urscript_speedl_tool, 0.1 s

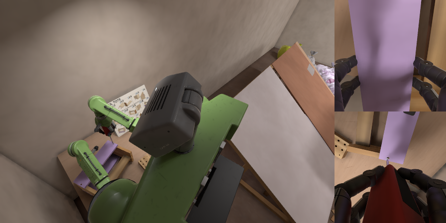R -350 832 586, -3 100 4, -99 -4 15, 17, tips 23 -14 144, 18 18 146, -18 14 144, -18 -17 145. L -432 989 413, 0 100 3, 90 1 -43, 78, tips 19 40 147, 18 -55 148, -18 -54 147, -18 40 146. Base. Camera 1158, 3 74 68, 100 -3 0

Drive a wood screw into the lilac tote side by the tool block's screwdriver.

speedl(in_tool([-0.003, 0.002, -0.007, 0.00, 0.00, 0.00]), a=5) # right
rq_move(252) # right
set_thumb([0.000, 0.000, 0.000]) # right
set_index([0.000, 0.000, 0.000]) # right
set_middle([0.000, 0.000, 0.000]) # right
set_ring([0.000, 0.000, 0.000]) # right
speedl(in_tool([0.000, 0.000, 0.000, 0.00, 0.00, 0.00]), a=5) # left
rq_move(127) # left
set_thumb([0.000, 0.000, 0.000]) # left
set_index([0.000, 0.000, 0.000]) # left
set_middle([0.000, 0.000, 0.000]) # left
set_ring([0.000, 0.000, 0.000]) # left
set_base([0.000, 0.000, 0.00])
